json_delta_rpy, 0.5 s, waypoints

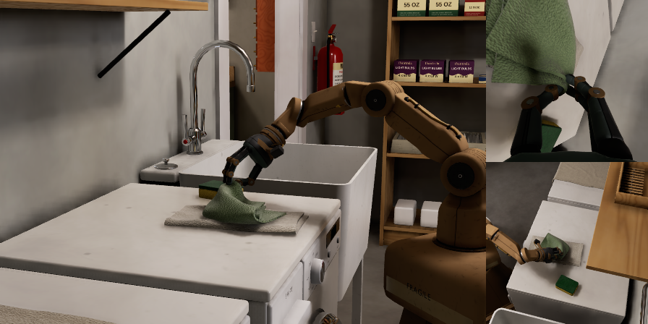R 423 -339 76, 79 5 -61, 62 -4 79, 0, tips 0 -11 123, 10 3 125, -10 3 123. Camera 1028 967 415, -43 -88 -20, -90 44 -1

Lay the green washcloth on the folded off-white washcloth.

{"arm": {"position": {"x": 7.2, "y": -12.9, "z": -25.7}, "rotation": {"roll": -7.2, "pitch": 0.2, "yaw": 8.4}, "thumb": {"thumb_x": 0.0, "thumb_y": 11.8, "thumb_z": -5.1}, "index": {"index_x": 0.0, "index_y": -10.6, "index_z": -5.7}, "middle": {"middle_x": 0.0, "middle_y": -6.5, "middle_z": -3.3}}}
